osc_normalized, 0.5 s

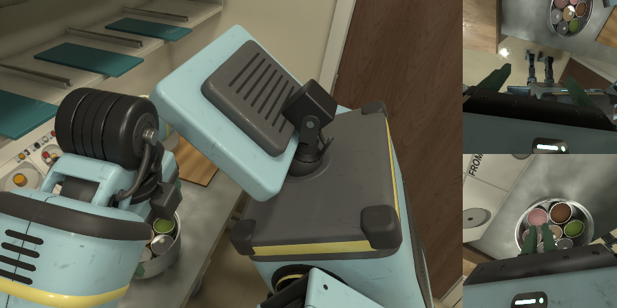R 535 41 972, 0 0 -100, -57 -82 0, 13. L 309 218 1206, 0 -21 -98, -2 -98 21, 110. Base. Camera 129 464 1582, 22 -75 -63, -95 -31 4

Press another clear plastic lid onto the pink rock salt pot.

[0.006, 0.035, -0.037, 0.000, 0.000, 0.000, 0.88, 0.000, 0.000, 0.000, 0.000, 0.000, 0.000, -1.00, 0.000, 0.000, 0.000]
